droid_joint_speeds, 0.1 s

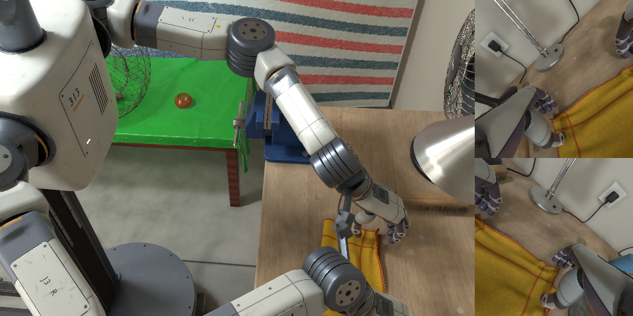R joints 68 44 -72 83 -128 64 -138, 675 -264 440, -5 0 -100, 100 -1 -5, 67, tips 15 6 124, 21 90 125, 4 87 125, -13 89 122, -28 95 107. L joints 81 1 -95 58 51 -64 68, 692 -64 435, 0 1 -100, -100 2 0, 51, tips 15 -13 125, 21 -80 126, 4 -78 125, -12 -78 122, -27 -79 109. Torso joints 705. Base. Camera 508 -594 1252, -12 65 -75, 99 13 -4

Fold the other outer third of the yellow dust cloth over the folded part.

[-0.03, -0.01, -0.01, -0.01, -0.03, -0.04, 0.01, 0.54, 0.000, 0.030, -0.001, 0.002, -0.038, 0.001, 0.000, -0.037, 0.000, 0.000, -0.039, 0.000, 0.000, -0.035, -0.002, -0.03, 0.00, -0.01, -0.01, -0.03, 0.02, 0.02, 0.67, 0.000, -0.028, 0.000, 0.000, 0.041, 0.000, 0.000, 0.032, 0.000, 0.000, 0.027, 0.000, -0.001, 0.012, -0.001, 0.000, 0.000, 0.000, 0.00]
